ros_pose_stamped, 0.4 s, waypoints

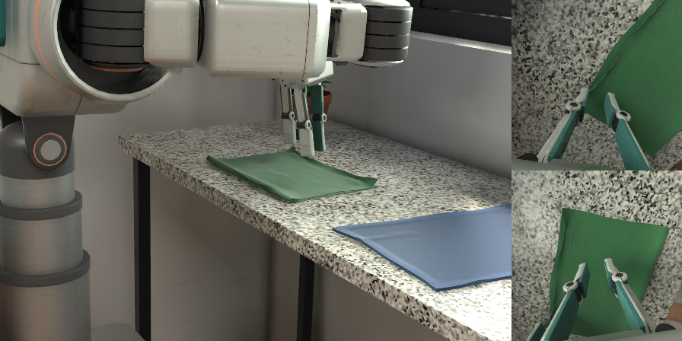R 533 -55 74, 11 -7 -99, -90 -43 -7, 27. L 605 112 53, 6 -4 -100, -90 -44 -4, 28. Camera -355 -1319 443, 50 82 -26, 86 -51 3
right_pose: {position: {x: 0.5330, y: -0.0551, z: 0.0742}, orientation: {x: 0.842, y: -0.535, z: 0.064, w: 0.001}}
right_gripper: {position: 0.0275}
left_pose: {position: {x: 0.6046, y: 0.1120, z: 0.0527}, orientation: {x: 0.848, y: -0.529, z: 0.036, w: 0.002}}
left_gripper: {position: 0.0283}

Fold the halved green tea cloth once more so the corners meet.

right_pose: {position: {x: 0.4792, y: 0.0316, z: 0.0788}, orientation: {x: 0.942, y: -0.312, z: 0.127, w: 0.001}}
left_pose: {position: {x: 0.5975, y: 0.1244, z: 0.0638}, orientation: {x: 0.948, y: -0.311, z: 0.071, w: 0.002}}
